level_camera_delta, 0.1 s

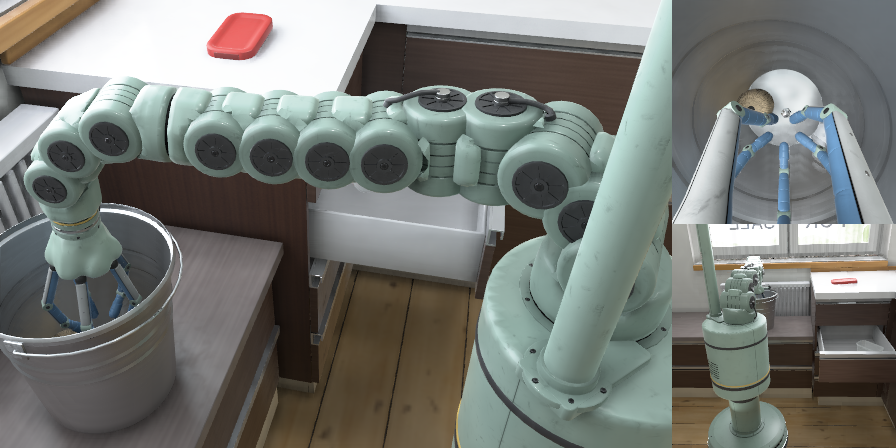R -350 730 653, -7 100 3, 69 7 -72, 36, tips 0 -24 191, 23 -7 191, 14 20 191, -14 20 191, -23 -7 191. Camera 1430, 0 63 77, 100 -1 0

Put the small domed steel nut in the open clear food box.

R502544499502501500501t500500500i500500500m501500500r499500500l500500500
